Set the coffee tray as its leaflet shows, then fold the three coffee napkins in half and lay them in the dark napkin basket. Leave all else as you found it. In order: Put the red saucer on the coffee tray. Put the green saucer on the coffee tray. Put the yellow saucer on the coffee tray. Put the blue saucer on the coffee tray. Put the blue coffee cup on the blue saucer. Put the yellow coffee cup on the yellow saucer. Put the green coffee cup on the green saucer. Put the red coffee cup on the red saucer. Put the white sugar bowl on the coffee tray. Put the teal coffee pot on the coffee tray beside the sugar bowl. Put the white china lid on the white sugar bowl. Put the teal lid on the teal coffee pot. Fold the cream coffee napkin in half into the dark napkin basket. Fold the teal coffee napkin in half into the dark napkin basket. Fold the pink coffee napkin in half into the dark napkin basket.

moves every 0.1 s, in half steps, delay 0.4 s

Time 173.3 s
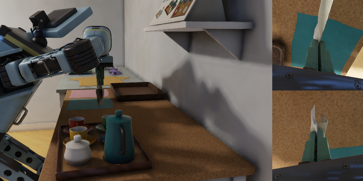C512 R460552555500600500402500481002e455513481 L451551602500600500402500481002e428511676

B503538500
B503539500
B503540500
B502539500
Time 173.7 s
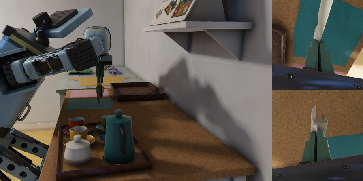C512 R458552571500600500402500481002e452513497 L449551618500600500402500481002e426511692

B502538500
B502538500
B503537500
B503536499
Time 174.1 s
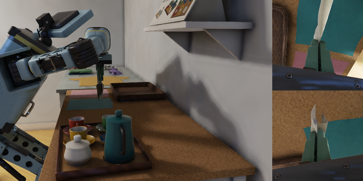C512 R456552588500600500402500481002e450513514 L447551635500600500402500481002e424512709

B502534499
B502532500
B502530500
B502528500
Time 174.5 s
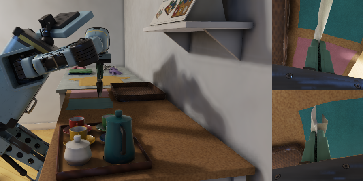C512 R454552604500600500402500481002e448513530 L445551651500600500402500481002e422512725

B502525500
B501523500
B501520500
B501517500
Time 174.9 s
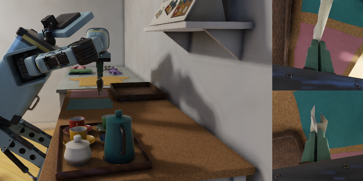C512 R452552617500600500402500481002e446513544 L443551664500600500402500481002e420512738

B501514500
B501511500
B501508500
B500505500
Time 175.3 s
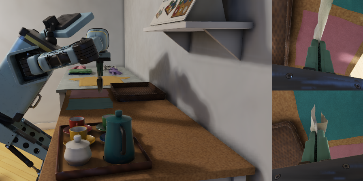C512 R450552627500600500402500481002e445513552 L442551674500600500402500481002e419512747

hold
hold
hold
hold
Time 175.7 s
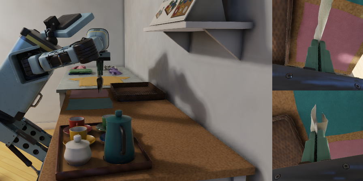C512 R450552631500600500402500481002e445513556 L442551678500600500402500481002e419512750

hold
hold
hold
hold
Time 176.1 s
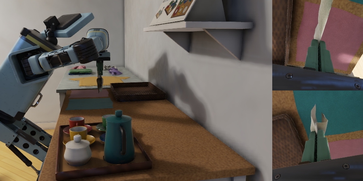C512 R450552631500600500402500481002e444513556 L442551678500600500402500481002e419512750

hold
hold
hold
R516496509501500496500 L514498510502500498500
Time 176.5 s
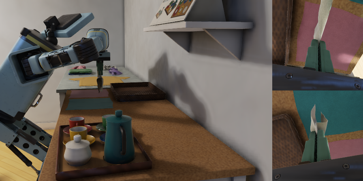C512 R450552631500600500402500481002e445513556 L442551678500600500402500481002e419512750

R532492518501500494500 L532494520501500494500
R550490527502500489500 L551492531502500489500
R564488535502500487500 L562490537502500487500
R569488540503500485500 L566490538503500485500
R569488542503500483500 L569492540503500483500e492496512
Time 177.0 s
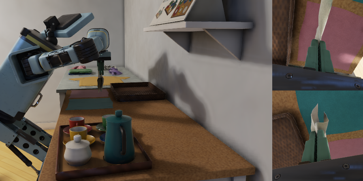C512 R453551633502600501402502481002e445513558 L445551680502600501402502481002e418512751

R569492540503500483500 L569494540503500483500e492496512
R569496540503500483500 L566496538503500485500e496502509
R568502538503500483500 L564500537503500485500e496504509
R568506536503500483500 L564506537503500483500e497502507
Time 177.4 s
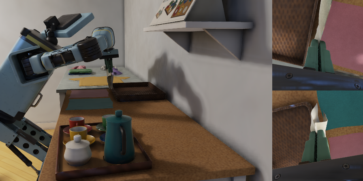C512 R467549641512599502403512481002e448512566 L459549688513599502403513482002e417512754

R564510535505500485500 L564508535503498483500
R562510535505500483500 L563508531503500485500
R561512533503500483500 L563512531503500485500
R561512533503500485500 L563512531503500483500
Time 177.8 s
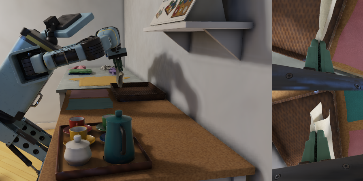C512 R482549649523597504405523481002e450512575 L473549697523597504405524482002e416512755

R561512533503498485500 L561512533503500483500
R563512533503498483500 L561514533503500485500
R563510533503500483500 L563514531503500485500
R561512533503500483500 L563514531503500485500e503506495
